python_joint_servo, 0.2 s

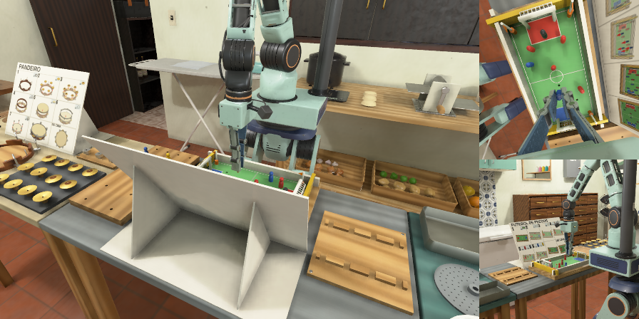R joints 21 21 25 130 -17 32 -73, 388 10 919, 0 0 -100, 100 -1 0, 12. Torso joints 379. Base. Camera 960 274 1296, -79 -36 -50, -42 91 1
arm.servo_j([0.366, 0.365, 0.440, 2.270, -0.292, 0.560, -1.265])
arm.gripper.move(0.012)
torso.move(0.379)
base.move(0.000, 0.000, 0.000)

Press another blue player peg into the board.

arm.servo_j([0.327, 0.427, 0.398, 2.285, -0.345, 0.483, -1.217])
arm.gripper.move(0.000)
